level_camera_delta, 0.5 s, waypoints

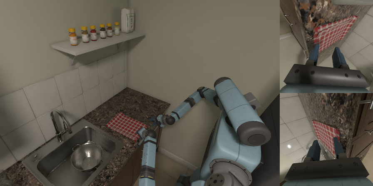R 169 924 968, -73 52 43, 45 85 -27, 40. L 48 911 801, -41 68 60, -62 -70 36, 40. Camera 1921, 3 54 84, 100 -6 0

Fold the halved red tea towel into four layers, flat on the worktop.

R519461490500500500500 L518465465500500500500
